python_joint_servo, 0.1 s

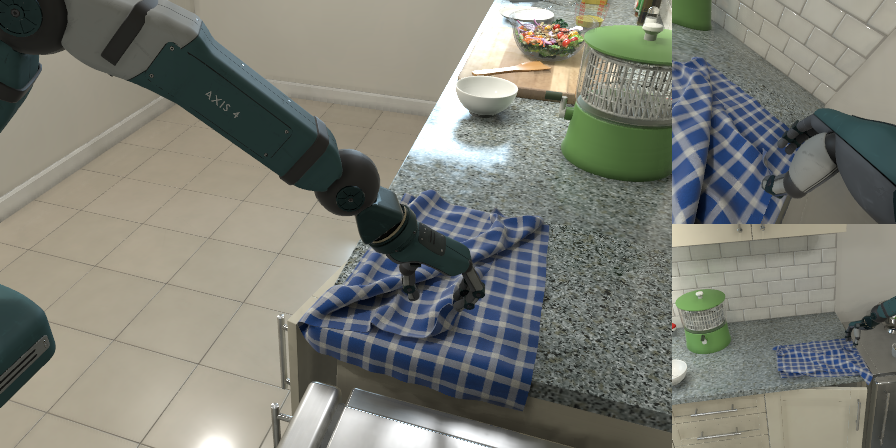R joints 65 31 100 9 20, 352 -556 982, 22 2 -98, 17 -99 2, 45, tips 15 17 125, 21 77 126, 4 78 125. Torso joints 631. Camera -310 -640 1523, 79 27 -55, 33 -94 1
arm.servo_j([1.128, 0.542, 1.751, 0.151, 0.349])
arm.gripper.move(0.045)
arm.move_thumb(0.015, 0.017, 0.125)
arm.move_index(0.021, 0.077, 0.126)
arm.move_middle(0.004, 0.078, 0.125)
torso.move(0.631)

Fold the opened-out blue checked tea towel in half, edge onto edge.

arm.servo_j([1.127, 0.554, 1.745, 0.140, 0.429])
arm.gripper.move(0.047)
arm.move_thumb(0.015, 0.016, 0.124)
arm.move_index(0.021, 0.078, 0.126)
